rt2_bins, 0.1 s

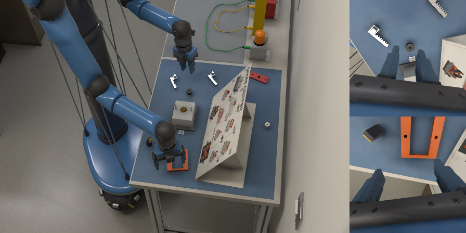R 522 -179 82, 0 1 -100, 58 82 1, 94. L 294 205 130, 10 0 -99, 99 13 10, 33. Base. Camera 1196 -787 1682, -41 40 -82, 75 65 -6

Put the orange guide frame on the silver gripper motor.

0 125 141 118 128 128 115 0 116 127 118 130 132 105 165 128 128 128
